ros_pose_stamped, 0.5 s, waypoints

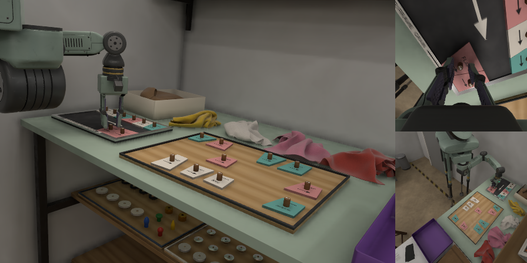R 456 337 42, 0 0 -100, 100 2 0, 31. Base. Camera 248 -710 319, 43 86 -26, 90 -42 9
pose: {position: {x: 0.4561, y: 0.3374, z: 0.0424}, orientation: {x: -0.699, y: -0.716, z: 0.000, w: 0.001}}
gripper: {position: 0.0307}
base: {forward: 0.0000, left: 0.0000, turn_left: 0.000}

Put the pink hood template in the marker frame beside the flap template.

pose: {position: {x: 0.5082, y: 0.3032, z: 0.0763}, orientation: {x: -0.698, y: -0.716, z: 0.001, w: 0.001}}
base: {forward: -0.0002, left: -0.0002, turn_left: 0.000}
